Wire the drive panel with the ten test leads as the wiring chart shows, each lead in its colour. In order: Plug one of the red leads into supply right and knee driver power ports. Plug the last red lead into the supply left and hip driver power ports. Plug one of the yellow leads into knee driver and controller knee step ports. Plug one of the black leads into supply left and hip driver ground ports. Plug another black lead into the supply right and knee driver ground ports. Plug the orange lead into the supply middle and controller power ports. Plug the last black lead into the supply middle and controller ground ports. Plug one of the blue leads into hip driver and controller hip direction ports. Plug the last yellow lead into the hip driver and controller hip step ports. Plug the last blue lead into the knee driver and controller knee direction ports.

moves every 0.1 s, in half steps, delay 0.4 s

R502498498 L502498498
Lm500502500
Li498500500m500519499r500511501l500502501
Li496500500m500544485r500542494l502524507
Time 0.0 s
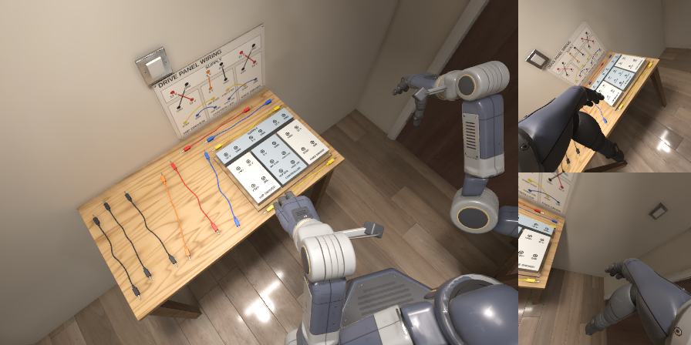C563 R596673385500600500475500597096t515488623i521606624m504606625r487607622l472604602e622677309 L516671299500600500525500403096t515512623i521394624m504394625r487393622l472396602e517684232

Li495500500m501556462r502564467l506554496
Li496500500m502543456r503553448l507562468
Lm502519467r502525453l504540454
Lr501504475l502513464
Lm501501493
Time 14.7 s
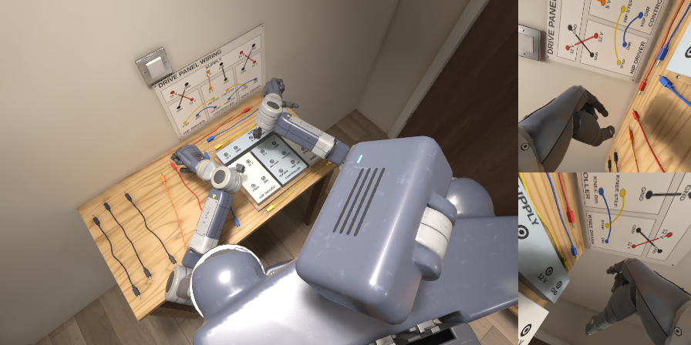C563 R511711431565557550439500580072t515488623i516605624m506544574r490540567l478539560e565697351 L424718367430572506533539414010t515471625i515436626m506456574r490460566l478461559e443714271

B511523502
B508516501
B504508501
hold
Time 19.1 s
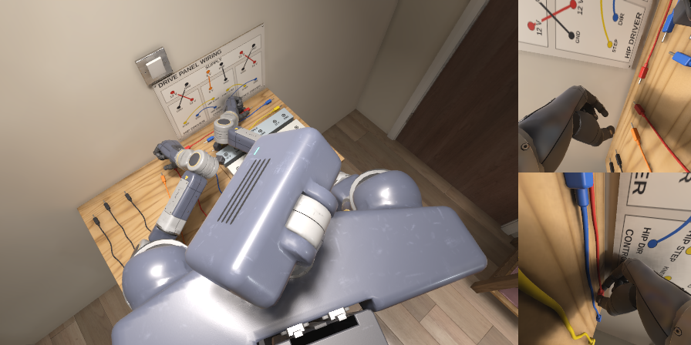C563 R476740438564558550438500579000t515536624i516557626m506544572r490540564l479539557e526697351 L412722371435575491536520409010t515471625i515436626m506456574r490460566l478461559e416712288

R507474485485506528500m500500497l500500498
R507478485483506529500m500500497r500501498l500501498
R507478485482506531500
R507478485482506531500m500501498r500501499l500501499
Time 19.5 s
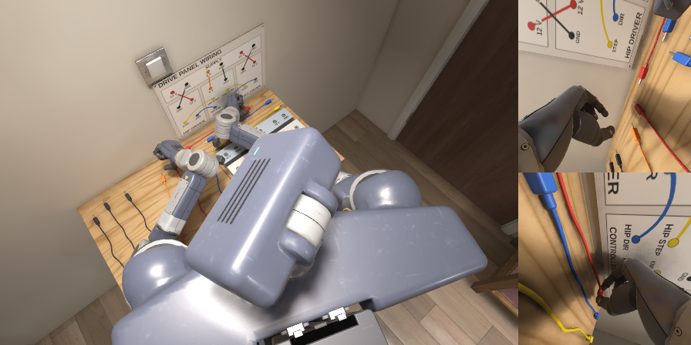C563 R476736437559565547439498579001t515535624i517557626m506544568r490540561l479539555e529698352 L412722371435575491536520409010t515471625i515436626m506456574r490460566l478461559e416712288

R507482485483506529500
R507484485483506529500r500501499l500501499e520504502
R508484487482504531500
R509488485482504531500
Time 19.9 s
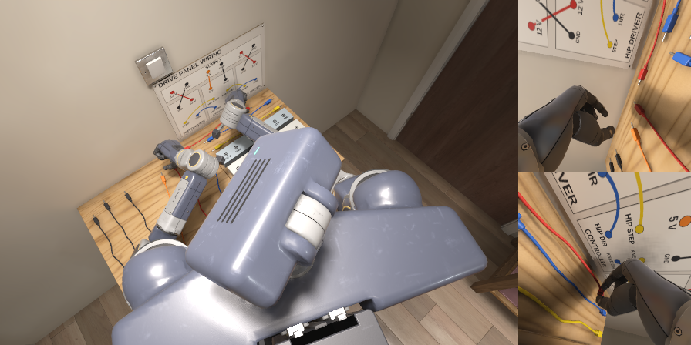C563 R477732434546581537443495582001t515535624i516557625m506544565r490540558l479540553e534701351 L412722371435575491536520409010t515471625i515436626m506456574r490460566l478461559e416712288

R507492485482506531500r499501499l500501500
R507492485482506531500
R507492485482506531500
R509494485483506529500 L502500500
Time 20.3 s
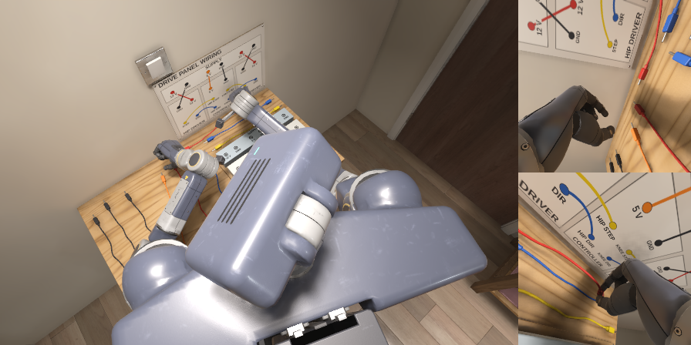C563 R477729430527593524447494585001t515535624i516557625m506545564r490541557l479541552e538703351 L412722371435575491536520409010t515471625i515436626m506456574r490460566l478461559e416712288

R509494485483504529500 L510502512498500500500
R509494485482504531500 L519506530494500499500
R509498485482506531500 L531514552489500496500e506470568
R507502485482506531500 L542518571485500495500e517460588
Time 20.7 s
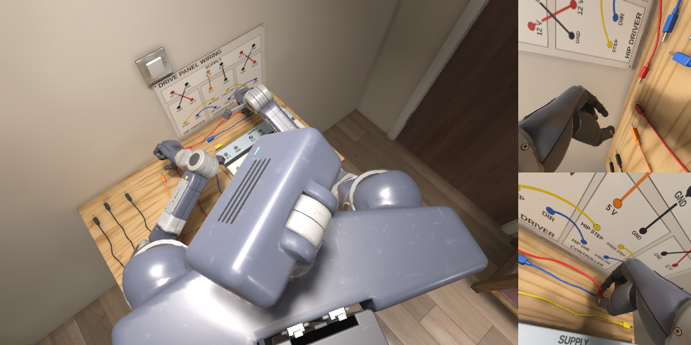C563 R478728427504599510452494588001t515535624i516557625m506545564r490542557l478542552e542706348 L412722371435575491536520409010t515471625i515436626m506456574r490460566l478461559e416712288

R507506485482506531500 L549520580485500495500e530458593
R509510485483504529500 L549522580485502493500
R507510485485504530500 L541516566487502494500
R507510485485506530500 L529510544491500496500
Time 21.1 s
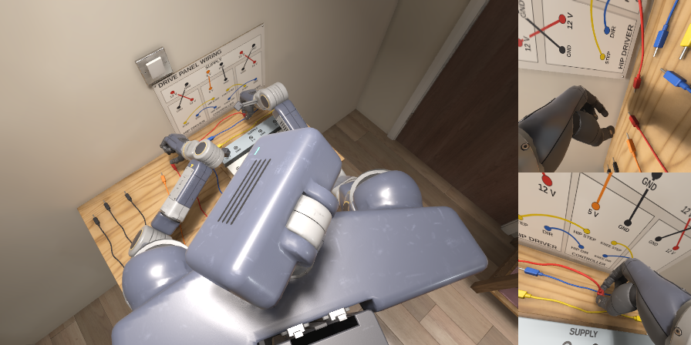C563 R478727423478598495458495591001t515535624i516557625m506545564r490542557l478542552e544709345 L417725380436576486536513408010t515471625i515436626m506456574r490460566l478461559e417708297

R507508485486504524500 L516506523496500497500
R504506489491502517500
R501504492494502511500 L500500500
hold
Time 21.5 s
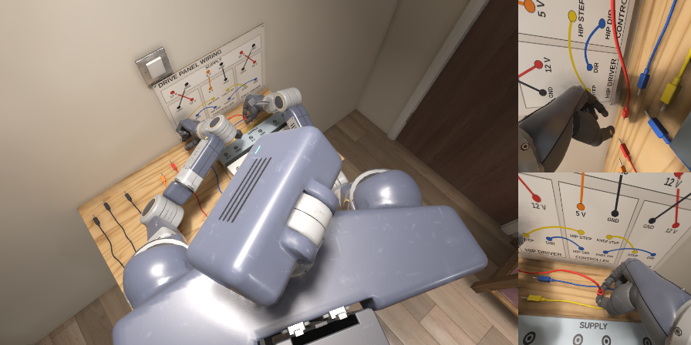C563 R479729420456589484462498593001t515535624i516557625m506545564r490542557l478542552e547713340 L426729395439576477536501407010t515471625i515436626m506456574r490460566l478461559e425699315

hold
hold
hold
R498500498 L498498498
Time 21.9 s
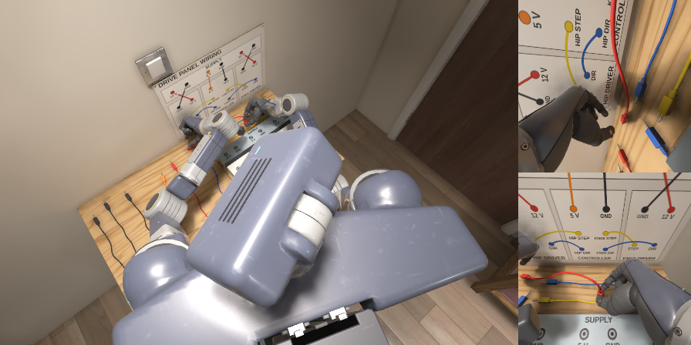C563 R479730418446582480464500593001t515535624i516557625m506545564r490542557l478542552e548715337 L428730398440576476537500407010t515471625i515436626m506456574r490460566l478461559e427697318

hold
L498498498
R498498498
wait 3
L503506496500502500500
L505514495500504500500
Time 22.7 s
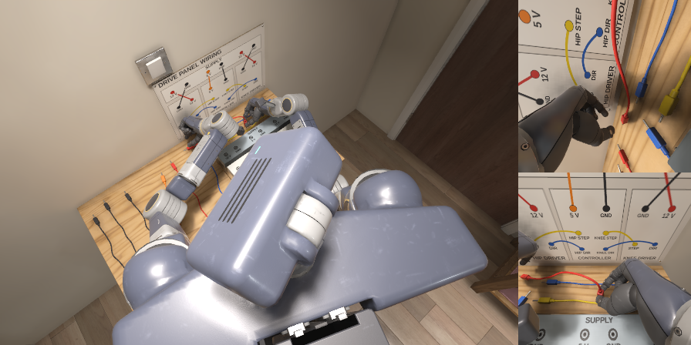C563 R479730418446582479464500593001t515535624i516557625m506545564r490542557l478542552e548715337 L427730398440576476536500407010t515471625i515436626m506456574r490460566l478461559e427698318

L507524495
L505532497500502500500
L502534498
L500528498t500495500i501505500
L500518498t500494500i501506500
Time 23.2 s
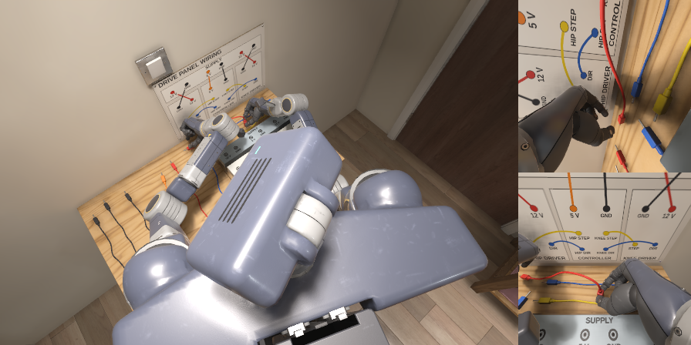C563 R479730418446582479464500593001t515535624i516557625m506545564r490542557l478542552e548715337 L428732397439576477535500406010t515471625i515436626m506456574r490460566l478461559e427698318

L500510498t500494500i501507500
Rt502508498i501492498 Lt500494500i501507500
Lt500498500i500504500
Lt500493497i501508497m500500499r500500499
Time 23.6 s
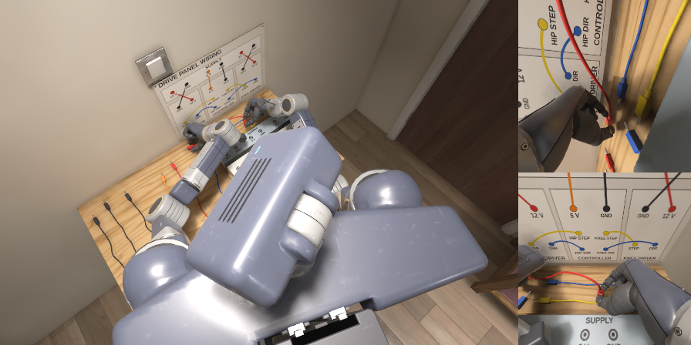C563 R479730418446582479464500593001t515535624i516557625m506545564r490542557l478542552e548715337 L428739397439576477534500406007t515469625i515438626m506456574r490460566l478461559e428700316

Lt501488495i502513494m500500497r500500497l501500497
R500498498 L500498498t501491497i502508497
R500496498 L500494498m500500497r500500497
R505488497 L504482499503502496500i501507498m500500497r500500497l501499497
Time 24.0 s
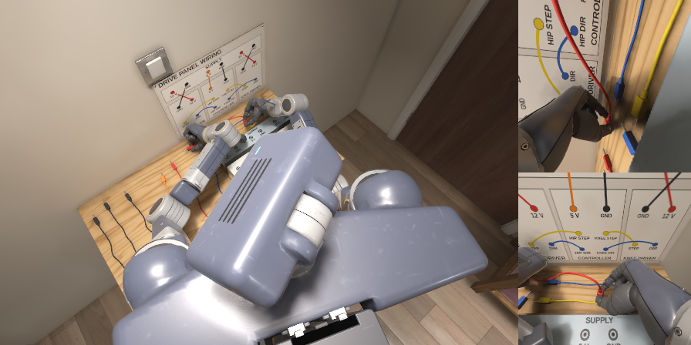C563 R479730418446582479464500593001t516535624i516558626m506545564r490542557l478542552e548715337 L428740397439576478534500406002t515466625i516442627m506456574r490460566l478461559e429701316

R509480495 L512470502501502492500m500500497r500500497
R517472495 L528460505503504484500
R525466494 L543452510505506474500t501493498i501508497m500500497r500500497l500500498
R532460491500498500500 L552450513506508468500e499482516
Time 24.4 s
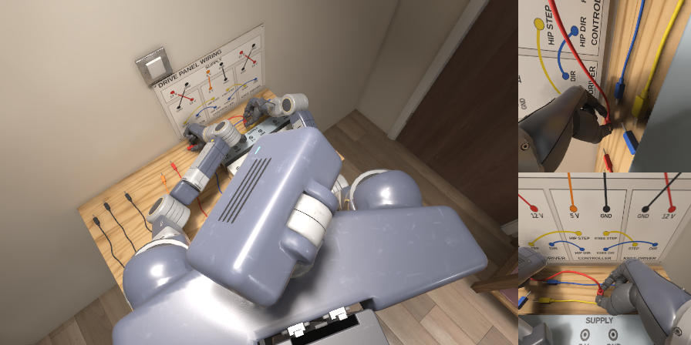C563 R479730418446582479464500593001t516535624i516558626m506545564r490542557l478542552e548715337 L429739397439576478534500406001t515465624i517442626m506456571r490460563l479461557e429701316

R534460490 L558450516506508467500
R534460490 L560450515504508464500t501492498m500500497r500499498l500499499
R536462490500498500500 L560452515505510462500
R540470491 L562460515507510463500
